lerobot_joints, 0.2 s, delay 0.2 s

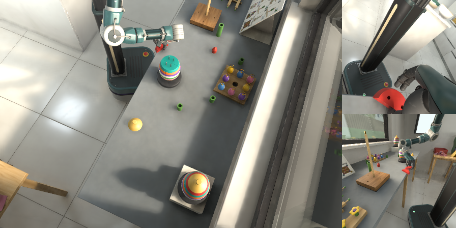R joints -20 36 -5 102 66 -94 -117, 213 -236 817, -1 1 -100, -58 82 1, 44, tips 15 17 125, 24 76 126, 6 76 125, -10 40 66, -21 39 59. Torso joints 866. Base. Camera 125 -1168 2061, 8 37 -93, 99 -11 4
{"j1.pos": -20.2, "j2.pos": 35.9, "j3.pos": -5.3, "j4.pos": 102.1, "j5.pos": 65.9, "j6.pos": -93.5, "j7.pos": -116.7, "grip.pos": 46, "thumb_x.pos": 14.9, "thumb_y.pos": 17.1, "thumb_z.pos": 124.5, "index_x.pos": 23.7, "index_y.pos": 75.6, "index_z.pos": 125.6, "middle_x.pos": 6.2, "middle_y.pos": 76.2, "middle_z.pos": 125.0, "ring_x.pos": -10.0, "ring_y.pos": 40.0, "ring_z.pos": 65.8, "little_x.pos": -21.3, "little_y.pos": 39.3, "little_z.pos": 59.3, "t1.pos": 866.5, "forward.pos": 0.0, "left.pos": 0.0, "turn_left.pos": 0.0}

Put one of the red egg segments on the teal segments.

{"j1.pos": -19.9, "j2.pos": 35.9, "j3.pos": -5.4, "j4.pos": 101.9, "j5.pos": 65.8, "j6.pos": -93.5, "j7.pos": -116.6, "grip.pos": 45, "thumb_x.pos": 14.8, "thumb_y.pos": 17.4, "thumb_z.pos": 124.5, "index_x.pos": 23.6, "index_y.pos": 75.5, "index_z.pos": 125.7, "middle_x.pos": 6.2, "middle_y.pos": 76.3, "middle_z.pos": 125.0, "ring_x.pos": -10.0, "ring_y.pos": 40.2, "ring_z.pos": 65.3, "little_x.pos": -21.1, "little_y.pos": 39.2, "little_z.pos": 58.8, "t1.pos": 866.5, "forward.pos": 0.0, "left.pos": 0.0, "turn_left.pos": 0.0}
